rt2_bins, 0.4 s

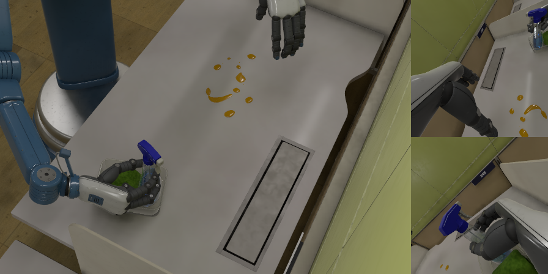R 912 42 153, -43 87 -23, 90 42 -8, 35, tips 22 36 177, 34 89 178, 10 96 178, -14 60 80, -31 60 72. L 633 490 309, 0 0 -100, -100 0 0, 136, tips 21 15 175, 30 -148 177, 6 -149 178, -18 -150 173, -40 -147 146. Camera 1705 -137 1493, -53 23 -82, 30 95 7

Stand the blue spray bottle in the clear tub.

0 131 122 129 128 128 128 134 128 118 127 128 142 128 128 139 127 128 127 137 128 126 135 128 128 128 128 128 128 0 128 128 128 128 128 128 128 128 128 128 128 128 128 128 128
